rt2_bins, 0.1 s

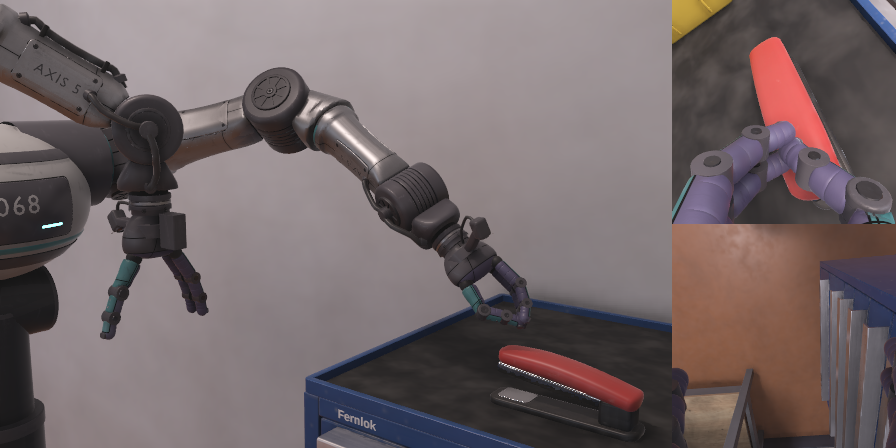R 326 10 112, 0 0 -100, 0 100 0, 83, tips 0 -50 96, 8 49 97, -8 49 97. L 560 279 92, 76 0 -65, -38 -81 -45, 0, tips 0 3 95, 8 -1 97, -8 -1 97. Camera 872 -382 307, -63 76 -17, 77 64 0

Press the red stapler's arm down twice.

0 128 128 128 128 128 128 0 128 128 128 128 128 128 128 128 128 128 128 127 128 128 128 255 128 128 128 128 128 129 128 128 129
